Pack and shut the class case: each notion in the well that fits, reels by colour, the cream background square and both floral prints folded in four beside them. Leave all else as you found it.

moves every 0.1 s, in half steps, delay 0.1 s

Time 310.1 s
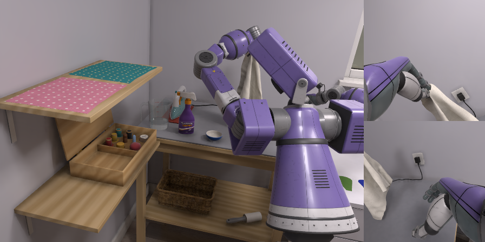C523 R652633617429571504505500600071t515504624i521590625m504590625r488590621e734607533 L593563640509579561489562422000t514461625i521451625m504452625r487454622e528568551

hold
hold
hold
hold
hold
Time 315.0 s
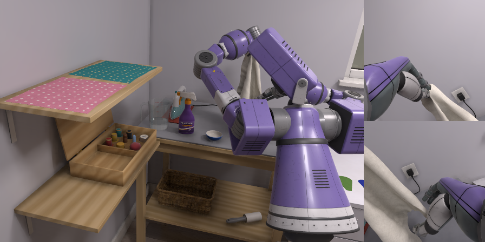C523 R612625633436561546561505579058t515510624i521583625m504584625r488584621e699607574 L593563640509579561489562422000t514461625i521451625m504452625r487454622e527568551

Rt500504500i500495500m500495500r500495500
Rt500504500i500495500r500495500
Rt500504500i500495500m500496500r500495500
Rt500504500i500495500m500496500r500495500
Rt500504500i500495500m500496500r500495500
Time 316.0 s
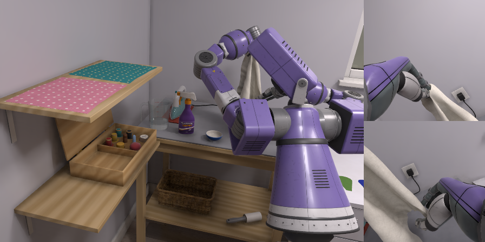C523 R612625633436561546561505579031t515523624i521567625m504570625r488568621e699607574 L593563640509579561489562422000t514461625i521451625m504452625r487454622e527568551

Rt500504500i500495500m500496500r500495500
Rt499505500i500495500m500496500r500495500
Rt499505500i500495500m500496500r500495500
Rt500505500i500495500m500496500r500495500
Rt500505500i500494500m500496500r500495500
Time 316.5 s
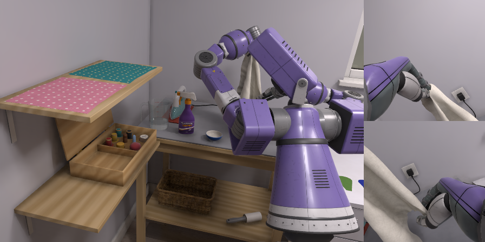C523 R612625633436561546561505579017t515529624i521559626m504564625r488560621e699607574 L593563640509579561489562422000t514461625i521451625m504452625r487454622e527568551

Rt500505500i500494500m500496500r500495500
Rt500505500i500494500m500496500r500495500
Rt500505500i500494499m500496500r500495500
Rt500505500i500494498m500496500r500495500
Rt500505500m500496500r500495500
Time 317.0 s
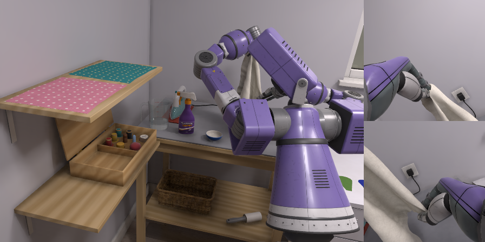C523 R612625633436561546561505579003t515537625i521551626m504558625r488553622e699607574 L593563640509579561489562422000t514461625i521451625m504452625r487454622e527568551

Rt500506499i500497499m500496500r500496500
Rt501508499m500495500
Rt501508499m500495500
Rm500495500
Rt501503499i499499500m500497500
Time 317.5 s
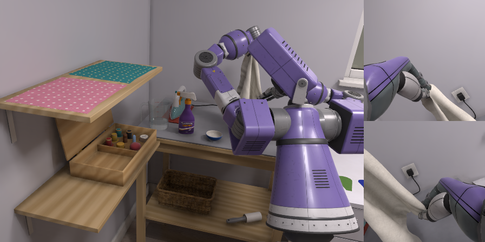C523 R612625633436561546561505579000t514540625i522551626m504551625r488547622e699607574 L593563640509579561489562422000t514461625i521451625m504452625r487454622e527568551

Rt502518493i498490496m500495497
Rt504531486i498482492m501492495
Rt506540479i498476488m501489493
Rt506539479
hold
hold
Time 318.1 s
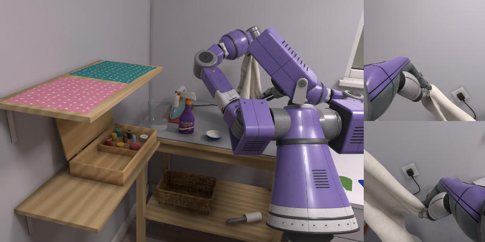C523 R612625633436561546561505579000t515542625i521551626m506551626r488547622e699607574 L593563640509579561489562422000t514461625i521451625m504452625r487454622e527568551

hold
hold
hold
hold
hold
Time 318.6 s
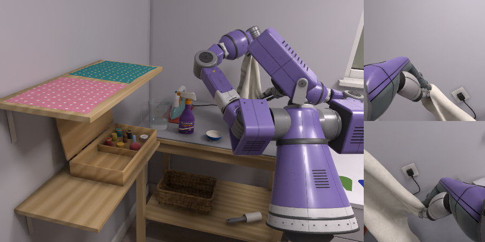C523 R612625633436562546561505579000t515542625i521551626m506551626r488547622e699607574 L593563640509579561489562422000t514461625i521451625m504452625r487454622e527568551

hold
hold
R508496503499500496500 L497502505
R517492506499498490500 L492502511500498500500
R525484508500496484500e513476492 L487504518498498500500
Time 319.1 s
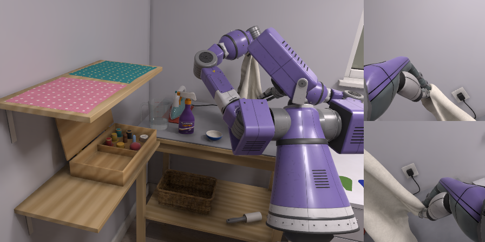C523 R613625633437562546561505579000t515542625i521551626m506551626r488547622e699606574 L593563640509579561489562422000t514461625i521451625m504452625r487454622e527569551

R534478511501494480500e513472490 L485506522498496500500
R541472516500494474500e518466487 L484510527498496500500
R545468520502494471500e514466488 L482512531498496500500
R545464520502494469500e513470490 L483514533496496501500
R543460518502494469500 L483516533496494501500
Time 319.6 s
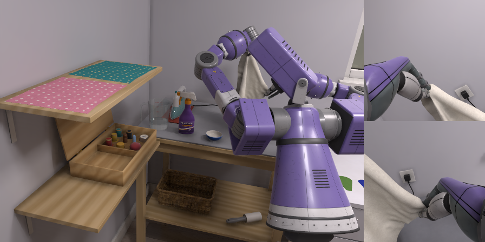C523 R622620637448574543557492582000t515542625i521551626m506551626r488547622e703599571 L588565646507580560491560421000t514461625i521451625m504452625r487454622e529570553

R541458518500494470500 L485520533
R537458521500492470500 L488524530498496500500
R536456523502492469500 L488526530498494500500
R536456523502494469500 L491524532498494500500
R533456521502494469500 L494526531496496501500
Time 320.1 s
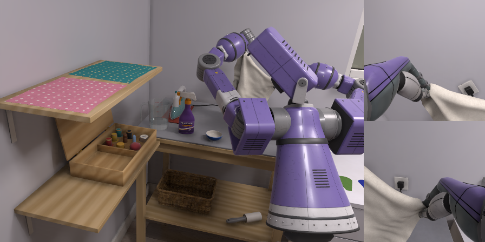C523 R634609642468585541547477585000t515542625i521550626m506551626r488547622e704591569 L584571655504582558495558418000t514461625i521451625m504452625r487454622e532572556

R531454522502494469500 L498528529496496501500
R530452524502494469500m499489494 L500530528498494500500
R524454523502492469500 L502530528498494500500
R522452523502492469500 L504530528498496500500
R517452522502494471500 L507528523498496500500e522506511
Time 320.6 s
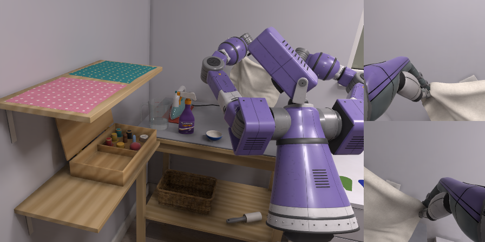C523 R643597648491591540533465587000t515542625i521550626m507551626r488547622e701584568 L584579663501583555499555417000t514461625i521451625m504452625r487454622e537576560

R513458520500496476500 L507526519498496500500
R509466519501496480500 L508518513498496500500
R506476513502496486500 L505514509
R503484508501498490500 L503510506
L501504504
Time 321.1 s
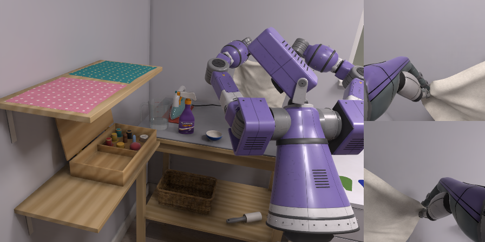C523 R647587653508591541521459589000t515542625i521551626m507551626r488547622e696578569 L586585667499585553501553415000t514460625i521451625m504452625r487454622e542578563

R500496502
hold
hold
hold
hold
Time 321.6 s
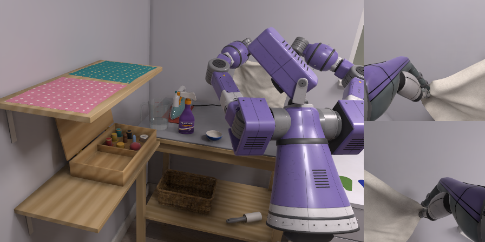C523 R647586653510591541520458589000t515542625i521551626m507551626r488547622e696577569 L586585668499585553501553415000t514460625i521451625m504452625r487454622e542578563

hold
hold
hold
R502500502502500500500 L500500502
R506502515508500499500 L502502516500502498500
R512504529516500498500 L505504532500506498500
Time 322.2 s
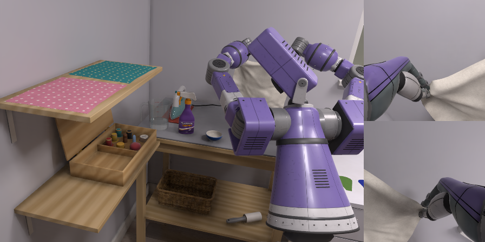C523 R648586654510590542520457588000t515542625i521551626m507551626r488547622e696578569 L586585668499585553501553416000t514460625i521451625m504452625r487454622e542578563

R518504538520500497500 L506506542502508500500
R515506532518500495500 L505508534502510500500
R503518495 L495518495500508500500
R489530455502500500500 L485532454498506500500
R484536434496500503500 L480536432496506501500e413502470
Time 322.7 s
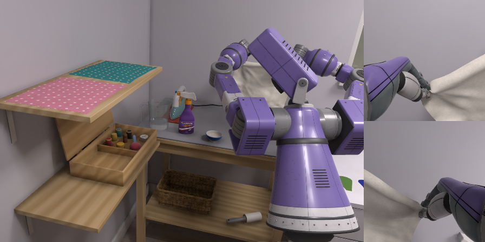C523 R650589658512584552519446582000t515542625i521550626m507551626r488547622e698581569 L586589673503585553495553415000t514460625i521451625m504452625r487454622e546581566

R484538430494500501500e524500484 L484538430494504499500
R486538433492500501500 L486536433492502499500
R486538429490500501500 L484540434490500499500
R484540430488500502500 L484540432490500501500
R486540431488500502500 L484540430488500502500
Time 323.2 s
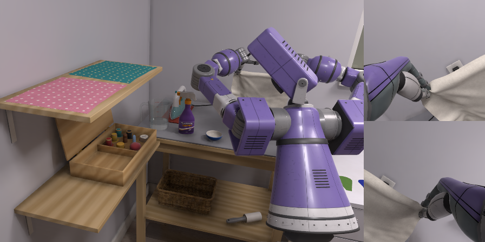C523 R646599640511587548519451585000t515542625i521550626m507551626r488547622e704582566 L582599654505587548493549413000t514460625i521451625m504452625r487454622e526583558

R486542435488500504500 L486542431486500500500
R487544437486500504500 L488544435486500500500e464504473
R487546437484500502500 L489546437484500500500e468504474
R487548439484500502500 L487548439484500502500e468508474
R486552443484500502500 L485552442484500502500e472510478
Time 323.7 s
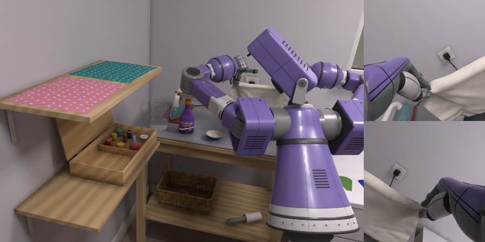C523 R642611622508592538521461590000t515542625i521551626m507551626r488547622e707585565 L578610637504592538493538408000t514460625i521450625m504452625r487454622e515585551

R486554447484500502500 L488552447482500501500e475510479
R486558447482500503500 L488556447482500501500e477514481
R489558451482500503500 L486558449484502502500e477518481
R489560453484500504500 L489562453484500502500e482520487
R490562457484500504500 L490564457482500501500e484514486
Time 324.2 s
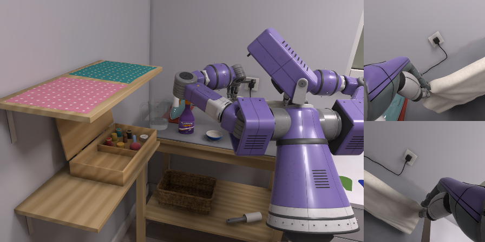C523 R639626608506597525521475594000t515542625i521551626m507551626r488547622e706588566 L574625622503597525492525404000t514460625i521450625m504452625r487454622e508589545

R493556465486500502500 L493558465484500500500
R494544473488500502500 L496546472488500502500
R495532481490500501500 L497532480492500501500
R498522488 L496520488
R499512496 L499510494498500500500
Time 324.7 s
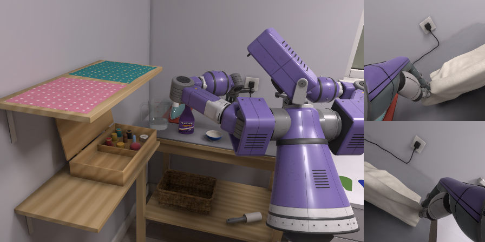C523 R637638600503599515522485596000t515542625i521551626m507551626r488547622e705593568 L573638614502599514492515401000t514460625i521450626m504452625r487454622e505593543

hold
R500500500
hold
hold
R501502508498500500500 L501502508
R504506516 L502508516
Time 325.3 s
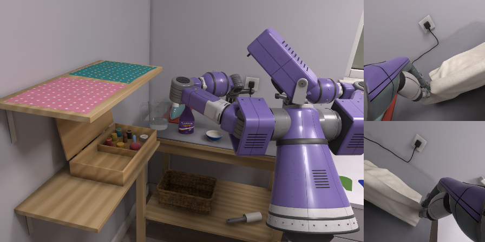C523 R637639599503599514522485596000t515542625i521551626m507551626r488547622e705594569 L573639613502599514492514401000t514460625i521450626m504452625r487454622e505594543

R508514525498500500500 L505514523498500500500
R511518533496500501500 L508518529
R512522539496500503500 L511522535498502500500
R514526542496500503500 L510526539
R514528542494500501500e507508495 L508526539498500500500
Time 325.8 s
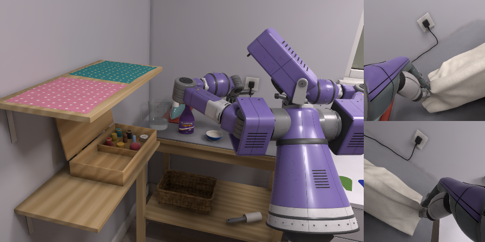C523 R639643606503599511522488597000t515542625i521551626m507551626r488547622e707597568 L575643620501599512491512401000t514460625i521450626m504452625r487454622e508595547

R515530544494500501500 L508528539
R514528542494500503500 L509530535498500500500
R516532540494500503500 L511532533496500501500
R514532540494500503500 L509532533e526508523
R512532539492500501500 L509532535498500500500
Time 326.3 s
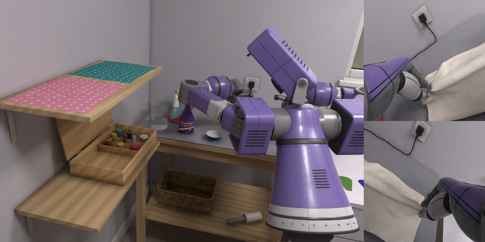C523 R643651617501600506522494597000t515542625i521551626m507551626r488547622e709600567 L577650629501600509491509401000t514460625i521450626m504452625r487454622e515599554

R512532541492500501500 L508532539496500501500
R514532540492500503500 L510532539496500501500
R514532542492500503500 L511532537496500501500
R512532543492500503500 L511532535
R511526535494500501500 L509526531498500500500
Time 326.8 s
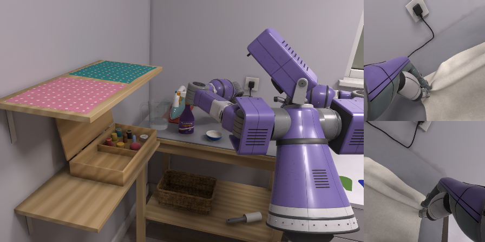C523 R646659628499600498522502597000t515542625i521551626m507551626r488547622e708604568 L580659639501600505491505401000t514460625i522450626m504452625r487454622e523603560

R510520527494500501500 L506520525498500500500
R507514519 L505514518
R504508514 L502508512500500500500
R501504508500500500500
hold
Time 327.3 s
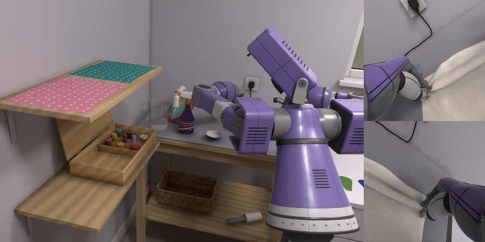C523 R648664635498600493522507597000t515542625i521551626m507551626r488547622e705606570 L581664645500600503491504400000t514460625i522450626m504452625r487454622e529606563

L500500500
hold
Rt505537480i498478489 L500502502498500500500t506464480i497523488m501510494r500499500
R500502502t503526487i499486493m498494495r499505501 L501508504496500501500t504477488i498512494m500501497r500492501
R501504504t501502497i500503499m498506498r499513501 L503512506494500499500t501503498i500490500m500488500r498480502
Rt500486500i500515500m498512500r500517500 L503508504494500499500t500523500i500475500m499476501r499474502
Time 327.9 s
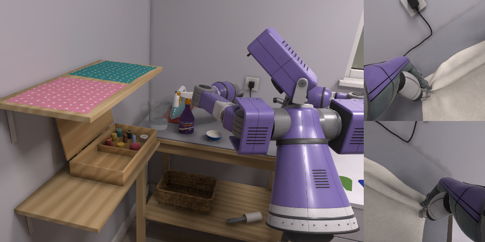C523 R648664635498600493522507597000t515543625i523550626m507552626r488548622e705606570 L581665646500600502491502400000t514459624i521449626m505451625r487452622e530606564

Rt500480501i495517501m498514500r501512499 L500502502t501527501i500475499m500474500r500478499
R501500504t501480501i497516500m498512501r501508499 L500500502i500480499r502488498
R501498508t500492500i498506500m499506500r500505500 L499500504t500509500i500493499m500492499r502494498
R504498516i500501499m500501500 L501500508i500498500
R505500523t500501500 L501500510t500499500r500498500
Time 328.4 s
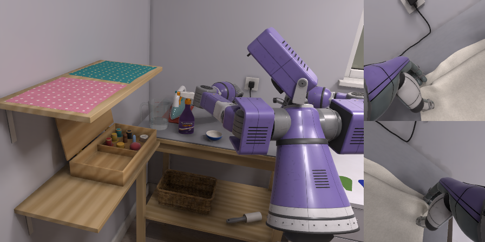C523 R649665636499600493522507597029t515525624i520569625m504568625r488566621e705606570 L581666647501600500491500400047t515484624i521422625m504422625r487424622e531607565

R506500529t500501500 L502500512
R508500529 L501498510
R506496527 L501494506i500501500
R504492524 L501490504
R502484514 L500486502e502488502
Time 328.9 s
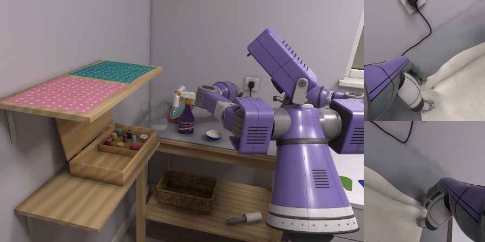C523 R650665643498600493522507597027t515526624i521567625m504567625r488568622e702606572 L582666649501600499491500400046t515484624i521422625m504422625r487422621e533607565

R503478506 L502480502e505482503
R502468502 L502470500
R500456502 L502462500
R499444494500494500500 L500454498500498502500
R498440486502488500500e513468490 L499452492500494502500
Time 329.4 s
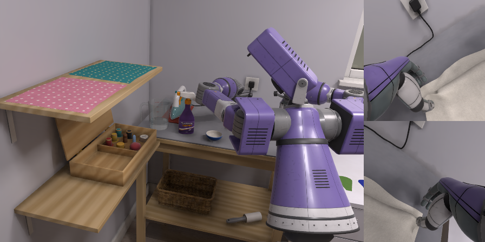C523 R651657645498600493522507597027t515526624i521567625m504567625r488568622e701604572 L582659649501600500491500400046t515484624i521423625m504422625r487422621e533603566

R495440477504480499500 L502446486502490500500
R491450469504476499500 L507448479504488499500
R493462465504474501500 L506454473504486499500
R493468467506472501500 L507460469504484499500
R494476471504476499500 L506468471502484502500
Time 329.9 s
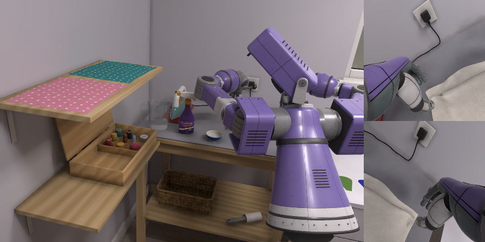C523 R649643639499600497504503600027t515526624i521567625m504567625r488568622e707598568 L583646645500600502500502400046t515484624i521423625m504422625r487422621e531596564

R495482477504482499500 L505476477502484502500
R496490484502488500500 L502484484502488500500
R499494490500492500500 L501490490e497482494
R499496496 L499494496500498500500e500490498
R500498498 L502498498e502496500
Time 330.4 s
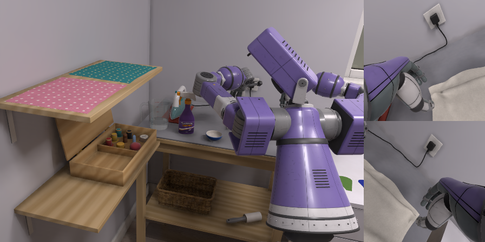C523 R648639634500600500489500599027t515526624i521567625m504567625r488568622e712597564 L584640640500600505512505401046t515484624i521423625m504422625r487422621e530591562

hold
hold
L500500498500504500500t500503500i500497500m500498500r500497500
L501502496500510500500
L503502495500518500500
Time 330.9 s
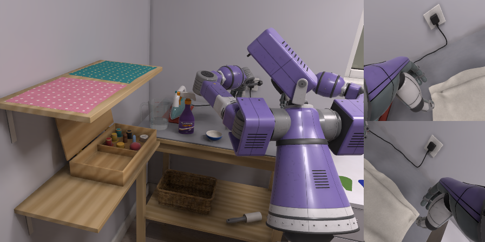C523 R648639633500600500489500599027t515526624i521567625m504567625r488568622e712597564 L584639639500600505511505401047t515484624i521422625m504422625r487422621e530591562

L505502495500524500500
L505504493498530500500
L507506491498534502500
L507506491500536502500
L507506491500536500500
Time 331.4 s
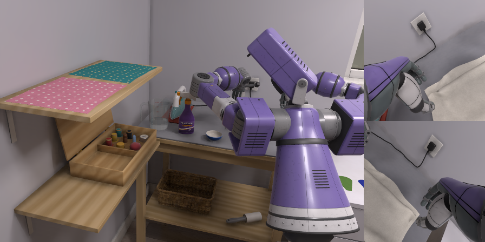C523 R648639633500600500489501599027t515526624i521567625m504567625r488568622e712597564 L585640637500600504488504401051t515486624i521420625m504420625r487419621e526593560

L506504489498534500500
L504506489498534500500e487508494
L507506491500536500500e489506496
L509506493500536500500
L509506491498534500500
